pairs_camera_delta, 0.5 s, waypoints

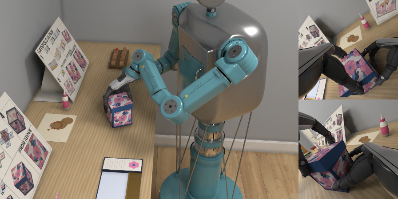R -149 43 1792, 29 77 -56, -95 15 -28, 56, tips 18 -5 124, 21 95 127, 6 38 105. L -132 8 1726, -2 85 53, 94 -17 31, 93, tips 15 10 124, 21 -98 124, 4 -99 125. Base. Camera 1040, 3 -84 -54

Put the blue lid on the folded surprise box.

R: position x=+0 y=+0 z=+0 grip=-4 thumb thumb_x=+0 thumb_y=+2 thumb_z=+1 index index_x=+0 index_y=-3 index_z=+1 middle middle_x=+0 middle_y=+0 middle_z=+0 | L: position x=+2 y=+10 z=+6 rotation rx=-2.1 ry=-2.1 rz=+3.1 grip=-15 thumb thumb_x=+0 thumb_y=-13 thumb_z=+3 index index_x=+0 index_y=+9 index_z=+1 middle middle_x=+0 middle_y=+7 middle_z=+0 | base forward=+0 left=+0 turn_left=+0.0
